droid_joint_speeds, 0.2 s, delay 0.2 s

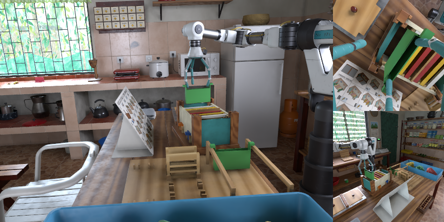R joints 90 98 -80 102 -89 99 106, 348 -540 273, -1 0 -100, 21 98 -1, 114, tips 0 -58 200, 56 35 200, -56 34 200. Torso joints 419. Base. Camera 1018 672 496, -36 -90 -26, -92 38 -4

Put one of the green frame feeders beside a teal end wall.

[-0.04, 0.00, -0.05, -0.02, -0.01, -0.08, -0.02, 0.16, 0.000, 0.000, 0.000, 0.000, 0.000, 0.000, 0.000, 0.000, 0.000, 0.000, 0.000, 0.000, 0.00]
